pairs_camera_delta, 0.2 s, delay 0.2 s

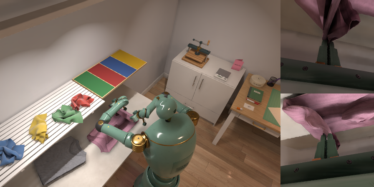R -76 210 1731, -57 26 78, -58 55 -61, 3. L -267 108 1814, -61 21 77, -58 54 -61, 3. Base. Camera 2302, 8 -71 -70

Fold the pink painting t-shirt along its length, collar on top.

R: position x=+0 y=+0 z=-1 grip=+2 | L: position x=+0 y=+0 z=-1 rotation rx=+0.1 ry=+0.0 rz=+0.0 grip=+2 | base forward=-38 left=+82 turn_left=+0.0
